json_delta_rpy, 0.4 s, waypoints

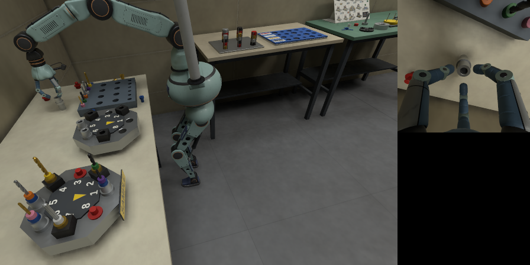R 621 192 953, 0 0 -100, -1 100 0, 42, tips 0 -29 147, 25 15 146, -26 14 147. Base. Camera -53 1188 1437, -3 -77 -63, -100 8 -5

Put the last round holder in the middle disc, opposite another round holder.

{"arm": {"position": {"x": 0.2, "y": 0.1, "z": -25.4}, "grip": 0.29, "thumb": {"thumb_x": 0.0, "thumb_y": 0.4, "thumb_z": -0.8}, "index": {"index_x": -0.1, "index_y": -0.5, "index_z": 0.1}, "middle": {"middle_x": 0.1, "middle_y": -0.1, "middle_z": 0.1}}}
